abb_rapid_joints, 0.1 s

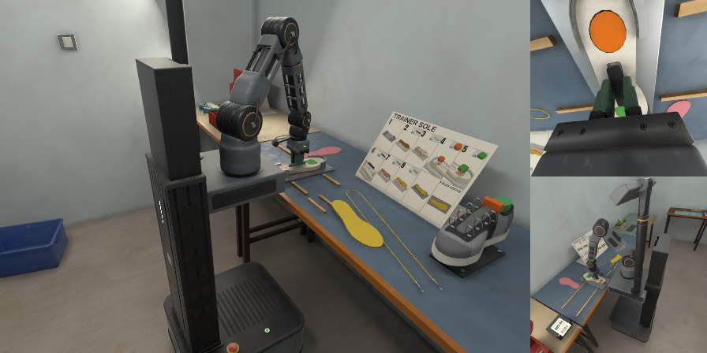R joints -17 31 132 0 17 20, 373 93 56, 1 0 -100, 6 100 0, 17. Torso joints 519. Base. Camera -367 -874 599, 46 76 -45, 86 -51 1
MoveAbsJ [-16.5,30.6,132.0,-0.1,17.1,20.0], vmax, fine, tool0;
g_MoveTo 16.7;
Set_torso [519.5];
Set_base [0.0,0.0,0.0];

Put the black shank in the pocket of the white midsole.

MoveAbsJ [-16.4,30.9,131.5,0.5,18.2,19.0], vmax, fine, tool0;
g_MoveTo 0.0;
